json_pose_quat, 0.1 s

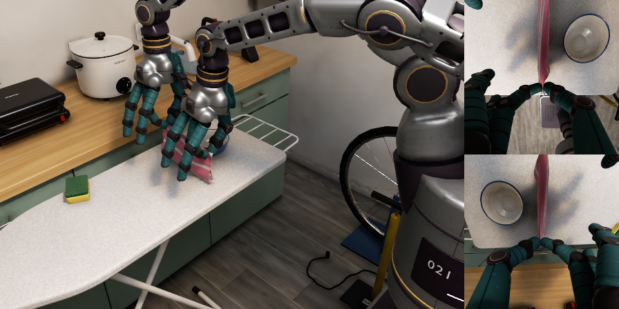R 248 -902 1013, 4 5 -100, 100 -2 4, 0, tips 0 -17 230, 37 124 232, 0 9 232, -37 125 232. L 260 -693 997, 3 -12 -99, -100 2 -3, 0, tips 0 18 232, 37 -124 232, 0 -9 232, -37 -124 233. Camera 963 127 1709, -58 -59 -56, -70 71 -2
{"right": {"position": [0.248, -0.902, 1.013], "rotation": [0.006, -0.714, -0.700, -0.033], "gripper": 0.000, "thumb": [0.000, -0.017, 0.230], "index": [0.037, 0.124, 0.232], "middle": [0.000, 0.009, 0.232], "ring": [-0.037, 0.125, 0.232]}, "left": {"position": [0.260, -0.693, 0.997], "rotation": [0.032, 0.696, -0.715, 0.055], "gripper": 0.000, "thumb": [0.000, 0.018, 0.232], "index": [0.037, -0.124, 0.232], "middle": [0.000, -0.009, 0.232], "ring": [-0.037, -0.124, 0.233]}}

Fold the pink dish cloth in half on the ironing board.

{"right": {"rotation": [0.005, -0.714, -0.700, -0.031], "thumb": [0.000, 0.004, 0.220], "index": [0.037, 0.125, 0.232], "middle": [0.000, -0.023, 0.214], "ring": [-0.037, 0.124, 0.232]}, "left": {"rotation": [0.031, 0.696, -0.715, 0.055], "thumb": [0.000, 0.004, 0.226], "middle": [0.000, 0.005, 0.226]}}
